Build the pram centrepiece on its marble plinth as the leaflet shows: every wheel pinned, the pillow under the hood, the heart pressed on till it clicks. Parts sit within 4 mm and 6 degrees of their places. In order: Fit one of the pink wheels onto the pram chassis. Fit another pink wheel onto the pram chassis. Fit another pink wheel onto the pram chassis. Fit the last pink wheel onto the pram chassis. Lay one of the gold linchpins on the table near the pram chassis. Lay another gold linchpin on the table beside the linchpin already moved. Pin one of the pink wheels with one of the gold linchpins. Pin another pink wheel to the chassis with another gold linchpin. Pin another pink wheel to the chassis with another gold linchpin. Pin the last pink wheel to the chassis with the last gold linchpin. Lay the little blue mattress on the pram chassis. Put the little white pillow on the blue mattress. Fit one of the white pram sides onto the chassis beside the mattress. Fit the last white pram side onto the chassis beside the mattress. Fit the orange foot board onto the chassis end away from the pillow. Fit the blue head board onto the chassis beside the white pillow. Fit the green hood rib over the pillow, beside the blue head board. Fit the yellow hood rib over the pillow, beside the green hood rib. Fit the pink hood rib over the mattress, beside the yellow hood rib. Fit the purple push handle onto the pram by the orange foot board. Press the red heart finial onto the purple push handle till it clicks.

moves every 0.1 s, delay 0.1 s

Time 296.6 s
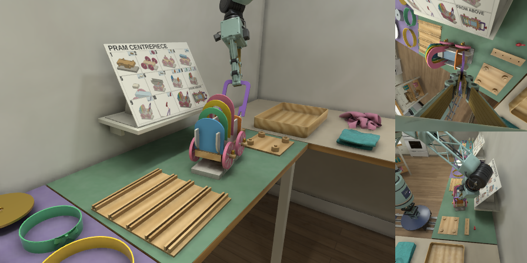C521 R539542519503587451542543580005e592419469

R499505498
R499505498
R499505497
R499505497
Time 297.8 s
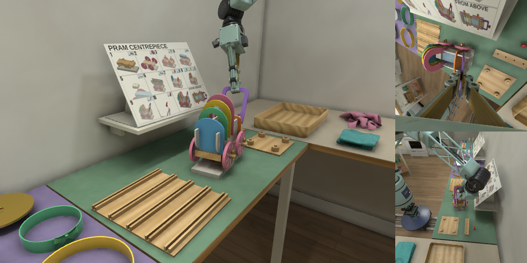C521 R537549517503587451542543580005e591421469

R499506497
R499505497
hold
hold
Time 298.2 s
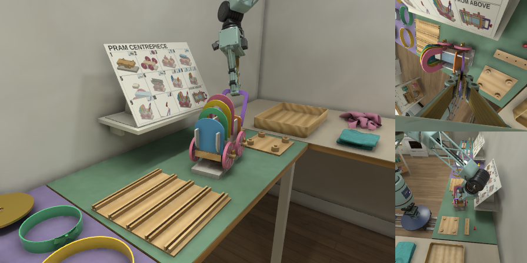C521 R537551516503587451542543580005e590421469

R500500500501500500514
R500500500500500500509
hold
hold
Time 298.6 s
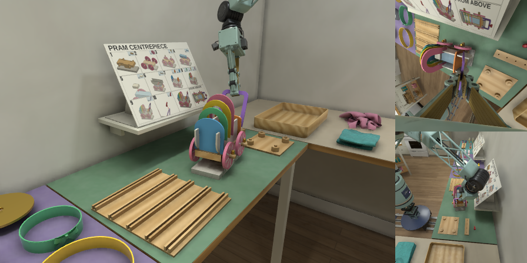C521 R537551515504587452542543580011e590421469

hold
hold
hold
R500496502
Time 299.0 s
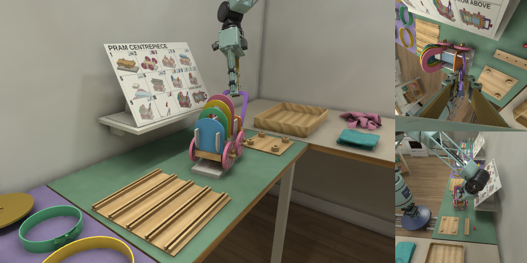C521 R537551516503587451542543580015e590421469

R499491505
R499486508
R499484509
R499484510500501500500
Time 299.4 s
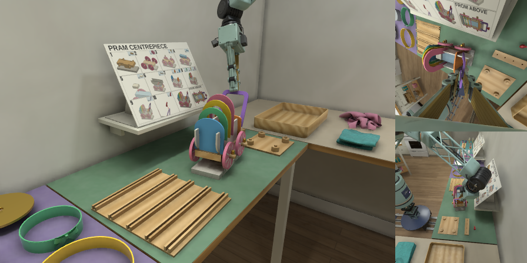C521 R537547518503587452542543580015e590421469

R499486510501502500500
R499492510501505499500
R498499509502509498500
R497507513504514497500
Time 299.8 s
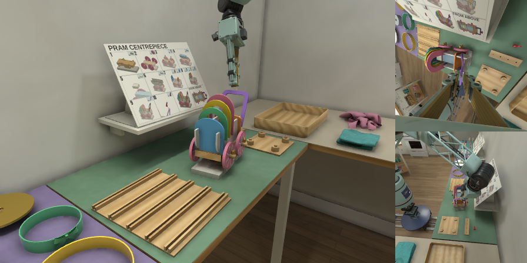C521 R536542522502588453547541578015e592421470

R497510516506518496500
R497516520507521495500
R496521523507523495515
R497527526508524495500
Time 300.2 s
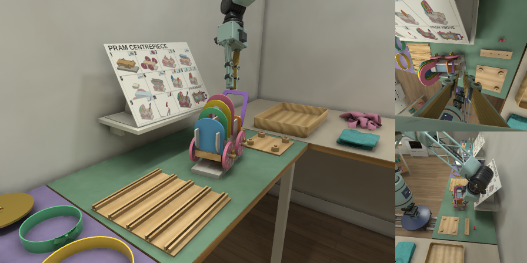C521 R535547529496591460569532565015e593421471

R498531529509525495500
R497532529509525495500
R497533530509525495500
R498534530510525494500
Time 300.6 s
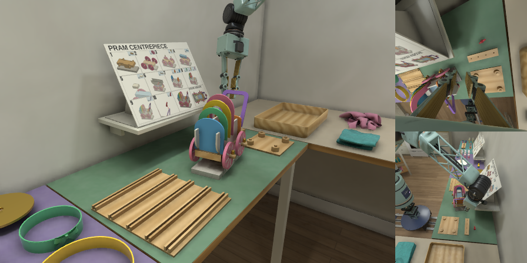C521 R534560541492595470590519539030e593426474

R498534530510525494500
R498532529510525494500
R498533530510525495500
R497532529510525495500
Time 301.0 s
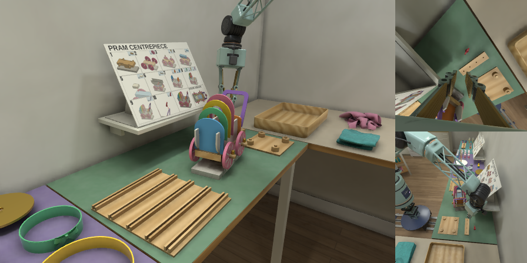C521 R534574554493598483600508505030e591433478

R497531528510524495500
R498527525509520495500
R499523520508516496500
R498521515506512497500
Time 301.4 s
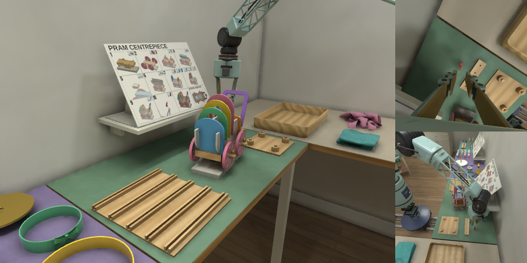C521 R533587565498600494596501473030e588442481

R498522509505509498500
R499519505
R500512502
R500506501502500500500
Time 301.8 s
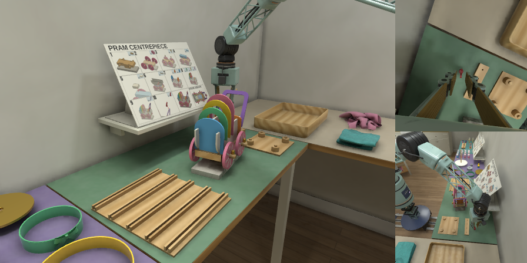C521 R533595568500600499593500463030e585449483

hold
hold
hold
hold
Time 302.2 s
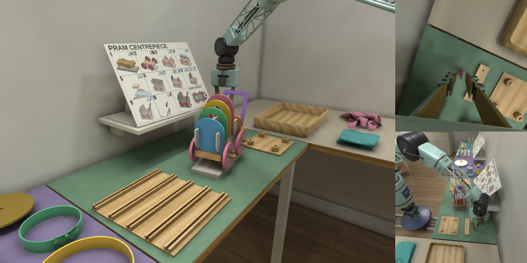C521 R533596569500600500593500463030e585449483

R500502500500499500500
R500505500500497500500
R500511499500496500500
R500515499500496500500
R500516500500497500500
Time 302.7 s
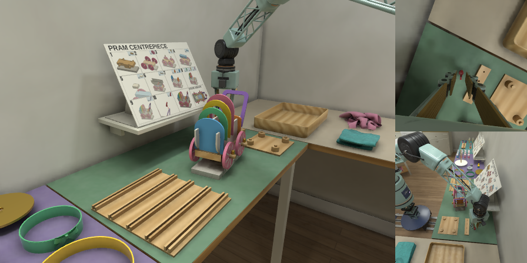C521 R533599568500600500594500467030e585450483

R500515500
R501512500
R500509500
hold
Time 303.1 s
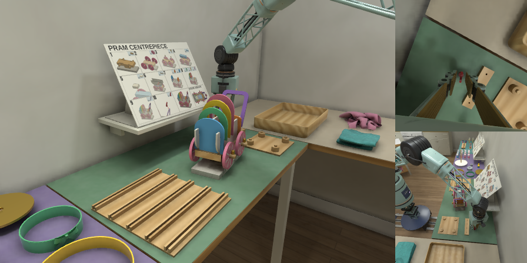C521 R533605568500600500595500469030e584454485

hold
R500499500501500500470
hold
R500500500500500500500
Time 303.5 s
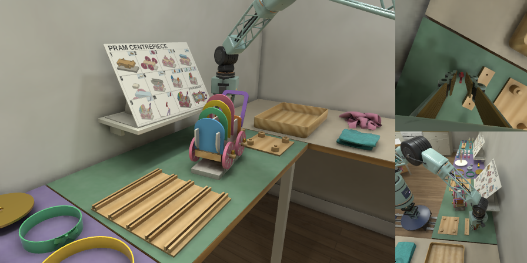C521 R533605568500600500595500469030e584455485

hold
hold
hold
hold
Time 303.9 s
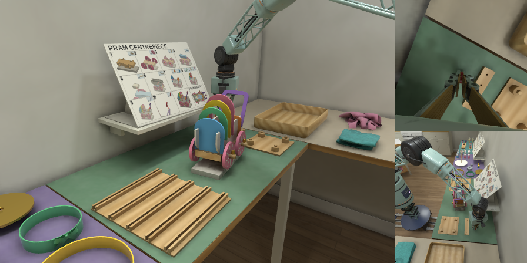C521 R533605568500600500595500469005e584455485

hold
R501494499500499500500
R501487498500498501500
R502478492499493503500
R503474486498488504500
R505467480496482506500
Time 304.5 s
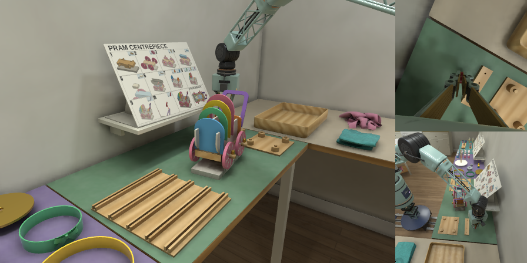C521 R533600567498600500596502473005e585449483

R506461475495478508500
R507457473494476509500
R506455472494475509500
R506456472493474508500
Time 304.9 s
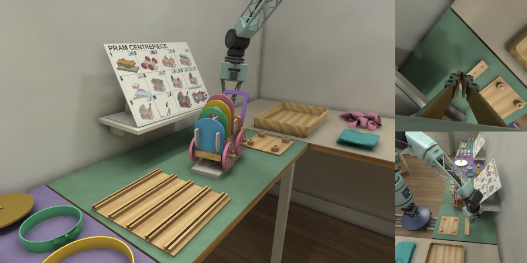C521 R535587559490599497599510499005e592431478

R507456471493474508500
R507455471493474508500
R507455471493473509500
R507455472492473509500
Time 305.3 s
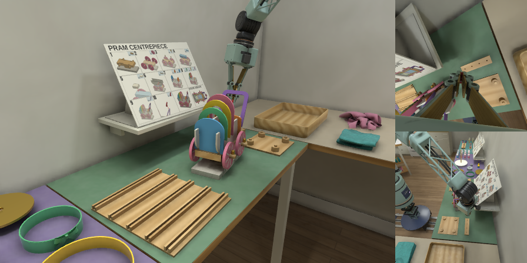C521 R538566545480597485589524538005e600417472

R507455472492473509500
R506457472493474508500
R506459473493476507500
R505467478494480506500
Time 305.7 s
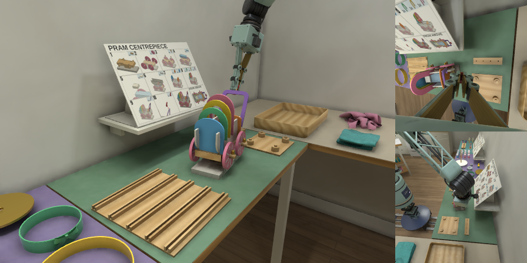C521 R541547533477593471565537566005e606408467

R504475483495484505500
R502487486496488504500
R500496489496492502500
R498505492497496501500
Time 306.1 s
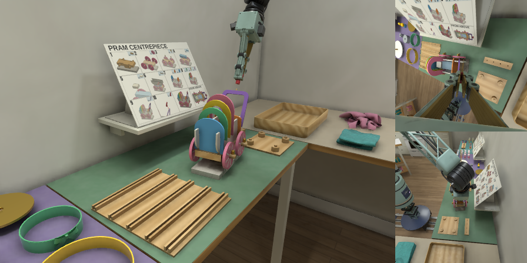C521 R543536525478590462545544578005e608404465

R497508494
R498506496
hold
hold
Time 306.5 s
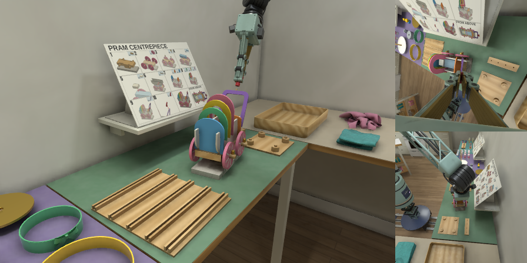C521 R542539522478588459542547578005e607406466

hold
hold
R500501500
R499502499500499499500
R498503498
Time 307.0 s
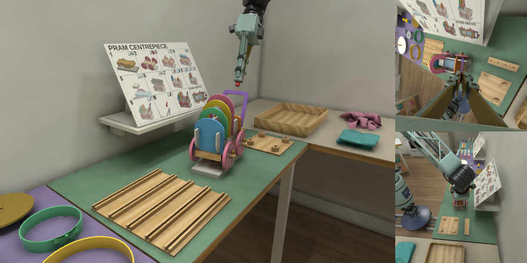C521 R542539522478588459542547578005e607406465

R498504498
R499504498
R499504498
R499505498
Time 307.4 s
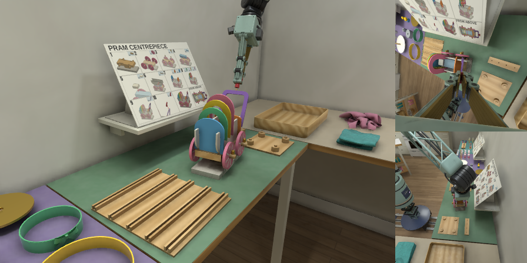C521 R541540521479589458541546578005e605407466

R499505498
R499505498
R499504497
R499504498
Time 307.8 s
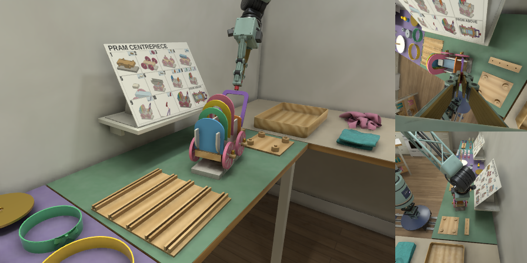C521 R540542521479589458541546578005e605407466

R500502499
hold
hold
hold
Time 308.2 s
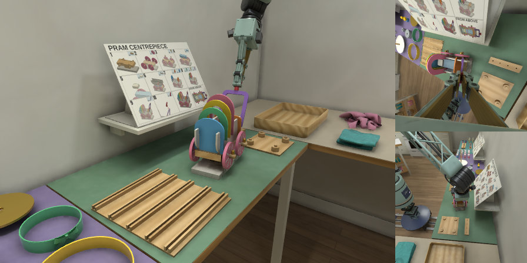C521 R540543520479589459541546578005e605407466

R500501499500500500514
R500501499500500500509
hold
hold
hold
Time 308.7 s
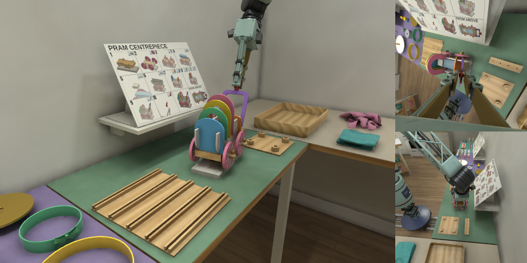C521 R540543520479589459541546578016e605407465

hold
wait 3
R501495503
R503488506
R504482509
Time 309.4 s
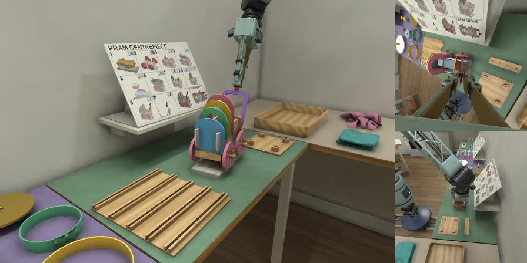C521 R541542521479589459541546578015e605407465

R505478510500500500540
R505471510500500500540
R506463510500500500540
R506454511500500500540
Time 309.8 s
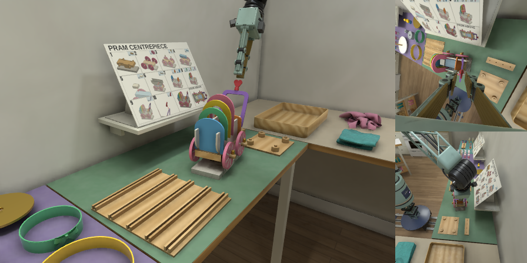C521 R543531525479589459542546578034e608404465

R506449512499500500539
R505453511
R504463509
R502476506
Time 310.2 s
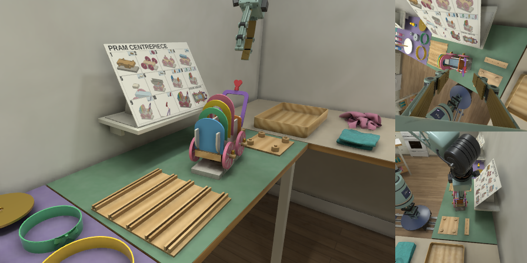C521 R545511530479589460542546579080e611400462

R501484503
R500494501
hold
hold
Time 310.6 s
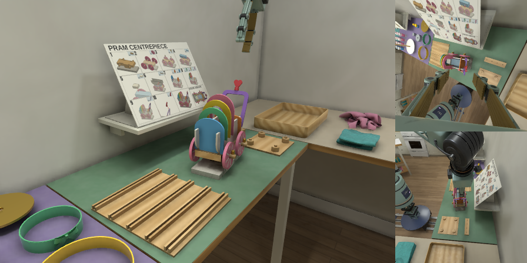C521 R546505531479589459542546578080e612399462

hold
hold
hold
hold
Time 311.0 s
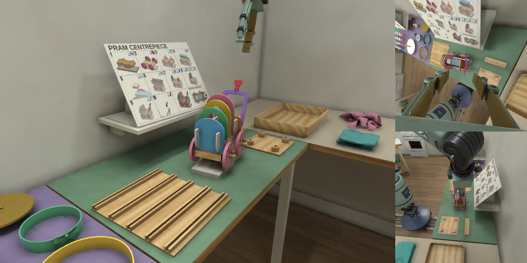C521 R546505531479589459542546578080e612400462

hold
hold
hold
hold
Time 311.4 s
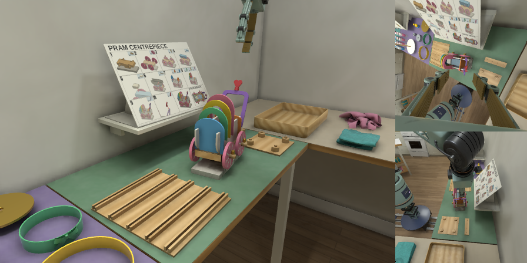C521 R546505531479589459542546578080e612400462

done
